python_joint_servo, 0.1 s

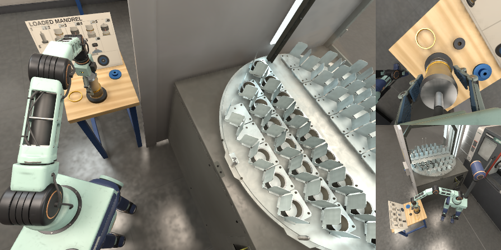R joints 78 64 15 61 -15 57 104, 244 -606 100, 1 1 -100, 23 -97 -1, 90. Torso joints 440. Base. Camera -303 -13 1032, -1 -48 -88, -96 -23 14
arm.servo_j([1.366, 1.110, 0.259, 1.073, -0.264, 0.993, 1.810])
arm.gripper.move(0.090)
torso.move(0.440)
base.move(0.000, 0.000, 0.000)

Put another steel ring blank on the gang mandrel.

arm.servo_j([1.365, 1.079, 0.259, 1.073, -0.254, 1.023, 1.807])
